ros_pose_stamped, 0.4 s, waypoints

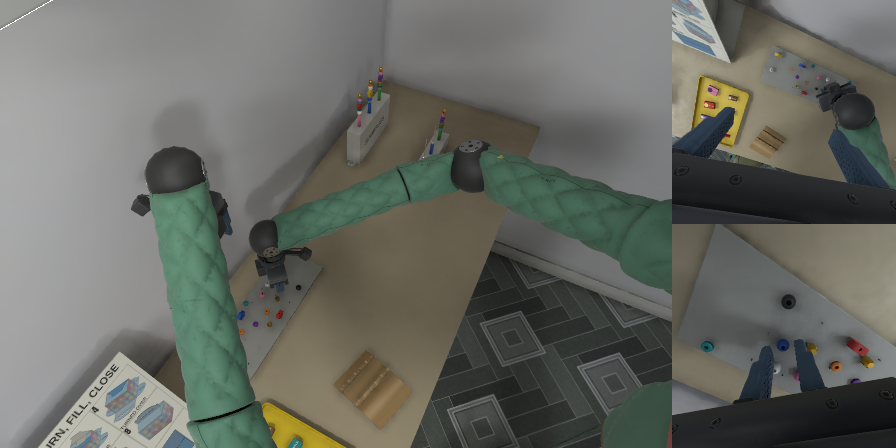R 877 -319 40, 0 0 -100, -59 81 0, 25. L 888 -150 421, 0 0 -100, 0 -100 0, 110. Base. Camera 501 206 1123, 22 -56 -80, -94 -33 -2
right_pose: {position: {x: 0.8772, y: -0.3190, z: 0.0404}, orientation: {x: 0.311, y: -0.950, z: 0.001, w: 0.000}}
right_gripper: {position: 0.0250}
left_pose: {position: {x: 0.8881, y: -0.1496, z: 0.4214}, orientation: {x: -1.000, y: 0.000, z: 0.001, w: 0.001}}
left_gripper: {position: 0.1100}
base: {forward: 0.0000, left: 0.0000, turn_left: 0.000}

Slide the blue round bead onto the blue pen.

right_pose: {position: {x: 0.8787, y: -0.3190, z: 0.0235}, orientation: {x: 0.311, y: -0.950, z: 0.001, w: 0.000}}
left_pose: {position: {x: 0.8886, y: -0.1496, z: 0.4212}, orientation: {x: -1.000, y: 0.000, z: 0.001, w: 0.001}}
base: {forward: 0.0000, left: 0.0000, turn_left: -0.001}
